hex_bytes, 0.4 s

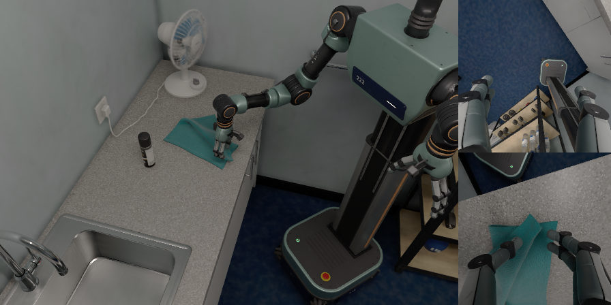R -3 1151 1045, 0 100 0, -46 0 -89, 39, tips 0 -29 146, 12 27 146, -12 28 147. L 473 768 573, 0 100 0, -49 0 87, 126, tips 0 75 145, 12 -74 147, -12 -74 147. Camera 1211, 1 74 67, 100 -1 0

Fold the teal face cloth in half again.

56E5BF7077DA80894BB508008127FD8008008008008008008037FB802800800800000800800800800800800800800800
